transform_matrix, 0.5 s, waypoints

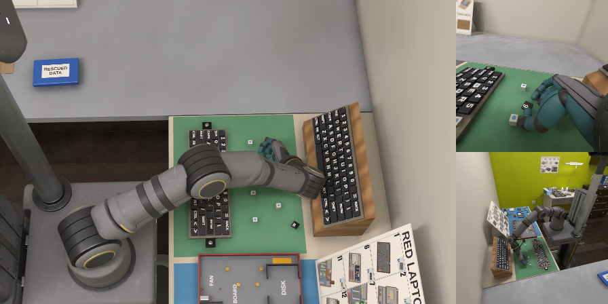R 431 281 3, -60 15 -78, 24 97 0, 12, tips 14 22 90, 14 56 92, 5 37 62. Base. Camera 274 -389 1443, 5 43 -90, 100 -4 4
matrix: -0.761 0.242 -0.602 0.431 0.193 0.970 0.147 0.281 0.620 -0.004 -0.785 0.003; gripper: 0.012; thumb: 0.014 0.022 0.090; index: 0.014 0.056 0.092; middle: 0.005 0.037 0.062
base: 0.000 0.000 0.000

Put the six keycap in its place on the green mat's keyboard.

matrix: -0.761 0.243 -0.602 0.429 0.193 0.970 0.147 0.282 0.620 -0.004 -0.785 -0.003; gripper: 0.008; thumb: 0.014 0.025 0.090; index: 0.015 0.052 0.091; middle: 0.005 0.036 0.062
